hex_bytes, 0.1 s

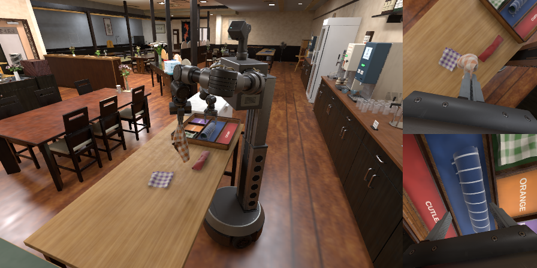R 86 724 1664, 0 100 0, -93 0 36, 87. L -112 435 1006, -6 95 30, 98 0 20, 2. Base. Camera 841, 0 45 89, 100 0 0

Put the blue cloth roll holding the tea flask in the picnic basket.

8008008008008008003E9800800800800800800FF6800800800
